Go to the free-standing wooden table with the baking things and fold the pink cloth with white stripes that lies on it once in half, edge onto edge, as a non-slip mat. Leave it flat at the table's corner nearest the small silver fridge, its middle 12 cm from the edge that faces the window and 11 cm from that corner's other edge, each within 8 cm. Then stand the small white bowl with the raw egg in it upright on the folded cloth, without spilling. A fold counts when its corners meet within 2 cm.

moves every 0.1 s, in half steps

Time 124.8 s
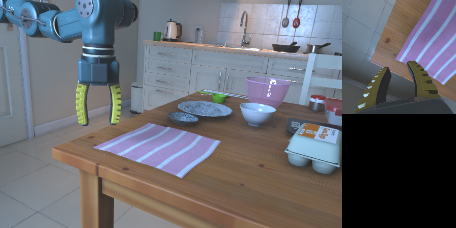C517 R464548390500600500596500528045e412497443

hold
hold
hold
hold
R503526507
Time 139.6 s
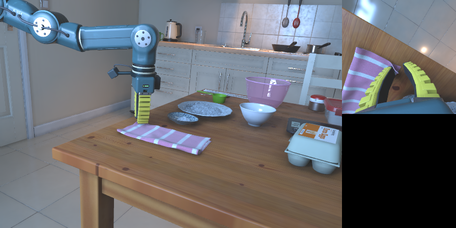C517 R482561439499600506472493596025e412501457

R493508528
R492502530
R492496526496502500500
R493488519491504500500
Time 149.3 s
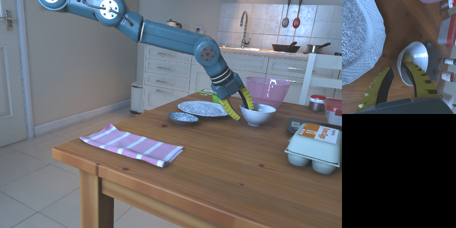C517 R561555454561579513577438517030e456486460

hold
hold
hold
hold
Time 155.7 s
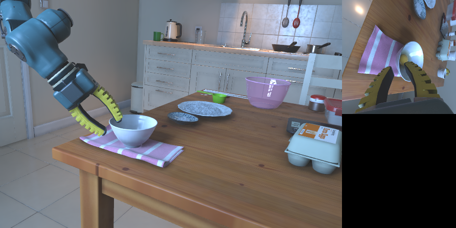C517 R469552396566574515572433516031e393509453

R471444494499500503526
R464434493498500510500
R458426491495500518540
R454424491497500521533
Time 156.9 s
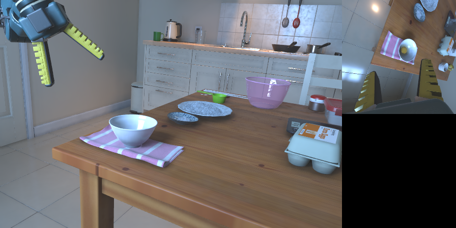C517 R452522392549586510585450518092e394502450

hold
hold
hold
hold
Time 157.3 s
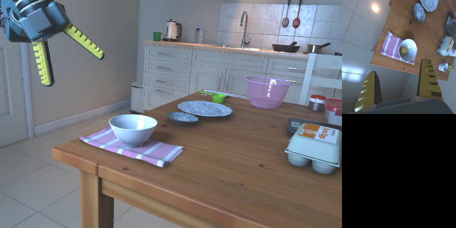C517 R452522392549586510585450518092e394502450

hold
hold
hold
hold
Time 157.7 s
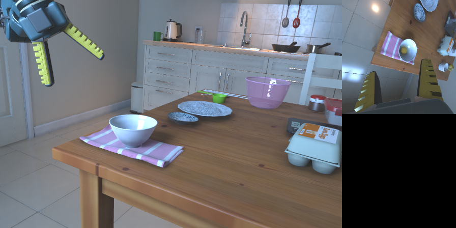C517 R452522392549586510585450518092e394502450

hold
hold
hold
hold
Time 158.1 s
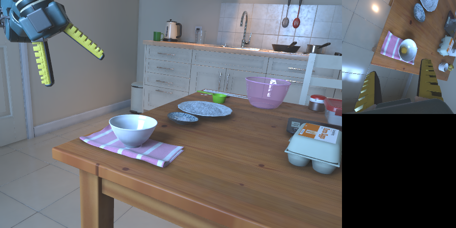C517 R452522392549586510585450518092e394502450

done
